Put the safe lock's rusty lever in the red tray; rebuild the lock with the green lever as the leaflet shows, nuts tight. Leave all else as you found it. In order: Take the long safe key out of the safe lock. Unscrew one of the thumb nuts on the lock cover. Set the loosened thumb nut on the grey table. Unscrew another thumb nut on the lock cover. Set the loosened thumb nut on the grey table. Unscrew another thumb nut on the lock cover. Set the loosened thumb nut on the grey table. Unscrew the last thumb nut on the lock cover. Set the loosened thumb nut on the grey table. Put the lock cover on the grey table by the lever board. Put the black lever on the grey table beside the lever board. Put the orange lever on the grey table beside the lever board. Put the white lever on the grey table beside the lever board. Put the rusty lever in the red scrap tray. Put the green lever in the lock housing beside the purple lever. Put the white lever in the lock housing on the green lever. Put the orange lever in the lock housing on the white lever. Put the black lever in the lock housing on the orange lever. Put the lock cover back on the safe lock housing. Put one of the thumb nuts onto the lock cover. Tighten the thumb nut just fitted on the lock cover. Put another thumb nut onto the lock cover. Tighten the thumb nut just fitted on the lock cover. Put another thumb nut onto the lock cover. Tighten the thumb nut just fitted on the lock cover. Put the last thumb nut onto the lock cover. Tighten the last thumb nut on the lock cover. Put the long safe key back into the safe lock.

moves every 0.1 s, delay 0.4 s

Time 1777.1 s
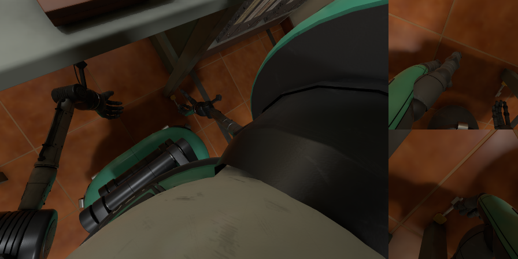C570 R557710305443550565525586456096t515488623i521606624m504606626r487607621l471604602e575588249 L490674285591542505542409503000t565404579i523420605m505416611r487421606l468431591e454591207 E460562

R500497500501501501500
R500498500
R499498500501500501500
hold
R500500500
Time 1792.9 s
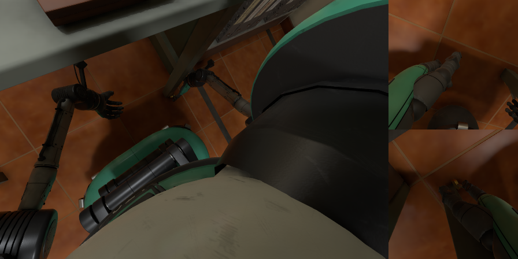C570 R539694325429556543536581454048t569587587i534645595m506656599r477647595l451623583e584585261 L490674285591542505542409503000t565404579i523420605m505416611r487421606l468431591e454591207 E460562

Rm502503497
Rm502501498
R499500500502500502500m502500499
R499499501
R500499501502500502500
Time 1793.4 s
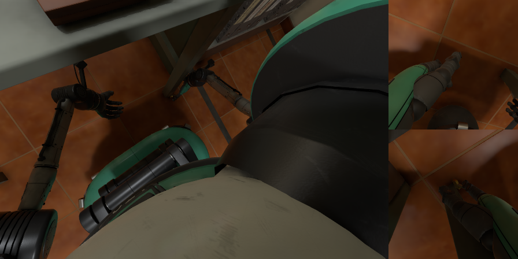C570 R539694325429556543536581455048t569587587i534645595m506656599r477647595l451623583e584585261 L490674285591542505542409503000t565404579i523420605m505416611r487421606l468431591e454591207 E460562

R499499501502501502500
R499499500502501502500
R499498501502500503500
R500498501502500503500m500500501
R500498501502501502500
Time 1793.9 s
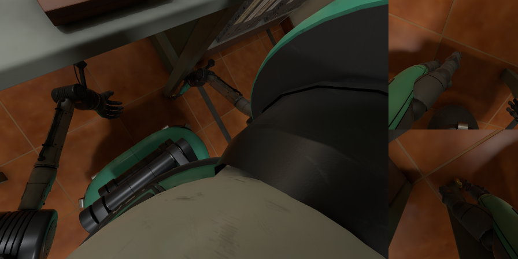C570 R539693326428554544534583456048t569587587i534645595m506657597r477647595l451623583e584585261 L490674285591542505542409503000t565404579i523420605m505416611r487421606l468431591e454591207 E460562

R500498501502501502500
Rm499500500
R500499501501500501500
hold
hold
